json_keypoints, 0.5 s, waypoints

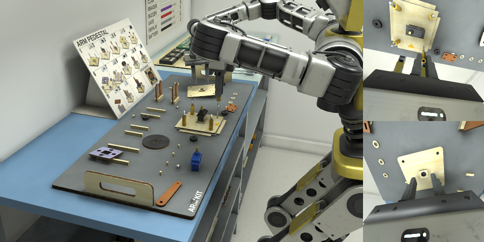R 518 -258 63, -12 -4 -99, 94 33 -12, 37. L 386 -30 121, 0 0 -100, 3 -100 0, 11. Base. Camera 97 1110 588, 31 -84 -44, -94 -35 1
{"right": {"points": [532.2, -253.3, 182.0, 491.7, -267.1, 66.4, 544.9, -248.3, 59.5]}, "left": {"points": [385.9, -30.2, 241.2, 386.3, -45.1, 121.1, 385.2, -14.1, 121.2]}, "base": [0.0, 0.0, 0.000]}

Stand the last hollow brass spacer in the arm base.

{"left": {"points": [387.4, -29.9, 229.8, 386.2, -39.8, 109.8, 385.5, -19.8, 109.9]}, "base": [-0.1, 0.0, 0.000]}
